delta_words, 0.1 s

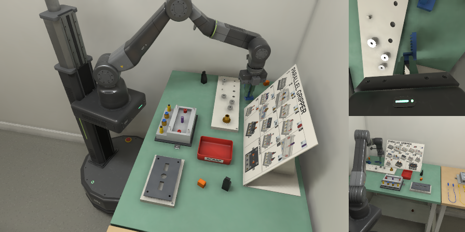R 342 707 915, 0 100 0, 99 0 14, 11. Base. Camera 774, 0 68 73, 100 1 0

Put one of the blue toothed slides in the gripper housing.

R left 52 up 16 near 22 cw 3 close 10 B500500500
